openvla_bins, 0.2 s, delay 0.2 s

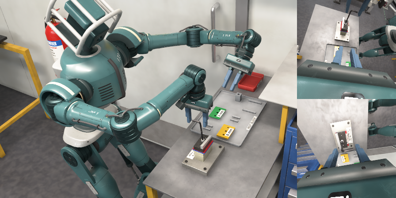R 182 83 1394, 12 79 60, -85 -23 47, 54. L 320 -50 1490, -42 91 6, -77 -39 51, 24. Base. Camera 1117, -12 -79 -60

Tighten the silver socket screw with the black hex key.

128 128 128 117 58 76 33 128 128 128 128 128 128 55 128 128 128
